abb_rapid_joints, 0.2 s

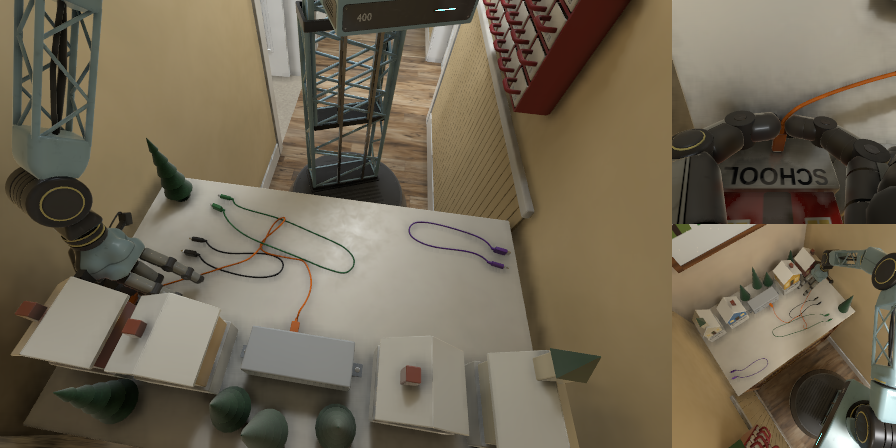R joints 67 72 22 70 -17 35 -121, 586 -659 15, 21 2 -98, 28 96 8, 3, tips 0 -15 159, 30 123 158, 0 11 161, -30 123 159. Torso joints 658. Base. Camera 923 -321 676, -52 15 -84, 24 97 2
MoveAbsJ [66.9,71.8,21.6,70.3,-16.8,35.2,-120.7], vmax, fine, tool0;
g_MoveTo 3.0;
Set_thumb [0.0,-15.3,158.7];
Set_index [30.3,123.0,158.1];
Set_middle [0.0,11.0,161.0];
Set_ring [-30.3,123.0,158.6];
Set_torso [657.9];
Set_base [0.0,0.0,0.0];

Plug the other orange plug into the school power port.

MoveAbsJ [66.8,71.7,21.5,70.5,-16.9,35.0,-120.6], vmax, fine, tool0;
g_MoveTo 0.1;
Set_thumb [0.0,-15.6,157.6];
Set_index [30.3,124.4,156.8];
Set_middle [0.0,5.1,159.9];
Set_ring [-30.3,125.1,156.9];
Set_base [0.1,0.0,0.0];
